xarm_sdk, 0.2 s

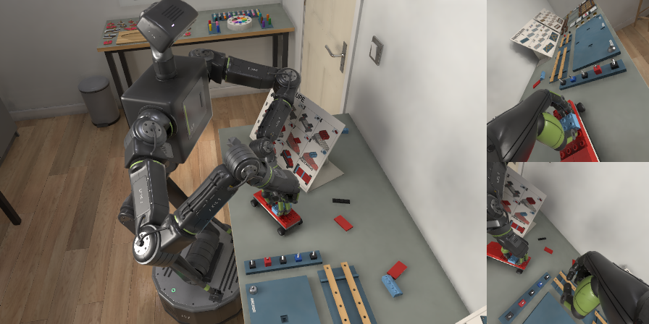R 442 -272 324, -1 0 -100, 77 64 0, 0, tips 17 37 106, 18 57 108, 6 43 74, -10 40 66, -22 39 60. L 397 -94 76, 1 -1 -100, -77 63 -2, 25, tips 14 -27 124, 24 -67 125, 6 -67 125, -10 -43 56, -22 -42 51. Base. Camera 567 -907 1061, -24 70 -68, 96 28 -5
right.set_servo_cartesian([441.5, -271.6, 324.4, -179.9, -0.4, 130.0])
right.set_gripper_position(0)
right.move_thumb(17.2, 37.0, 106.5)
right.move_index(18.3, 57.4, 108.2)
right.move_middle(6.2, 43.3, 74.2)
right.move_ring(-10.1, 40.1, 65.9)
right.move_little(-21.6, 39.2, 59.7)
left.set_servo_cartesian([397.3, -93.6, 76.4, -179.0, 0.1, -129.2])
left.set_gripper_position(221)
left.move_thumb(14.3, -26.8, 123.9)
left.move_index(24.3, -66.6, 125.0)
left.move_middle(5.9, -67.0, 125.0)
left.move_ring(-9.9, -43.3, 56.0)
left.move_little(-22.0, -41.6, 50.8)
base.move(0.0, 0.0, 0.0)

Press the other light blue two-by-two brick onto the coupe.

right.set_servo_cartesian([441.2, -271.3, 324.7, -179.9, -0.4, 130.0])
right.set_gripper_position(2)
right.move_thumb(17.5, 36.4, 107.2)
right.move_index(18.1, 57.2, 108.1)
right.move_middle(6.1, 43.3, 74.5)
right.move_little(-20.8, 39.1, 59.5)
left.set_servo_cartesian([396.8, -93.4, 75.8, -178.9, 0.1, -129.3])
left.set_gripper_position(88)
left.move_thumb(19.3, -63.8, 107.9)
left.move_index(21.7, -48.1, 119.0)
left.move_middle(5.5, -49.2, 117.7)
left.move_ring(-10.0, -43.5, 56.0)
left.move_little(-21.7, -41.6, 50.7)
base.move(0.0, 0.1, 0.0)
